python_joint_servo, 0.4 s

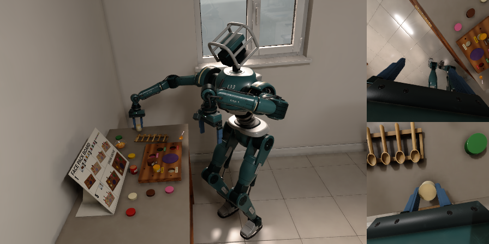R joints 54 71 -64 60 -81 72 -73, 460 -558 39, 15 21 -97, 83 -56 0, 38. L joints 116 52 -93 88 106 -108 39, 470 299 351, 0 0 -100, 0 -100 0, 110. Torso joints 375. Base. Camera 1138 1156 1017, -46 -75 -47, -82 57 -9
right.servo_j([0.939, 1.247, -1.116, 1.055, -1.408, 1.256, -1.267])
right.gripper.move(0.038)
left.servo_j([2.031, 0.906, -1.623, 1.541, 1.853, -1.886, 0.673])
left.gripper.move(0.110)
torso.move(0.375)
base.move(0.000, 0.000, 0.000)

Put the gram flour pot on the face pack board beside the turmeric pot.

right.servo_j([0.981, 1.263, -1.114, 1.325, -1.484, 1.293, -1.053])
right.gripper.move(0.032)
